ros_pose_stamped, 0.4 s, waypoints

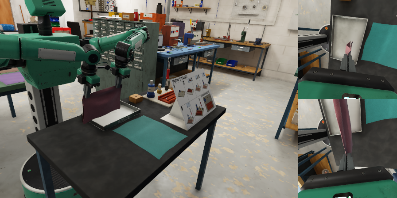R 509 -48 1032, -23 -1 -97, 97 4 -23, 2. L 509 150 1035, -23 1 -97, 97 -1 -23, 2. Base. Camera 1272 -530 1404, -57 72 -40, 77 64 6
right_pose: {position: {x: 0.5093, y: -0.0478, z: 1.0324}, orientation: {x: -0.688, y: -0.716, z: 0.085, w: 0.081}}
right_gripper: {position: 0.0023}
left_pose: {position: {x: 0.5089, y: 0.1500, z: 1.0350}, orientation: {x: -0.707, y: -0.698, z: 0.080, w: 0.083}}
left_gripper: {position: 0.0022}
base: {forward: 0.0000, left: 0.0000, turn_left: 0.000}

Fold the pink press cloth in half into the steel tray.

right_pose: {position: {x: 0.4327, y: 0.0121, z: 1.0281}, orientation: {x: -0.643, y: -0.749, z: 0.109, w: 0.118}}
right_gripper: {position: 0.0010}
left_pose: {position: {x: 0.4310, y: 0.2100, z: 1.0297}, orientation: {x: -0.700, y: -0.695, z: 0.115, w: 0.115}}
left_gripper: {position: 0.0000}
base: {forward: -0.0001, left: -0.0002, turn_left: 0.000}
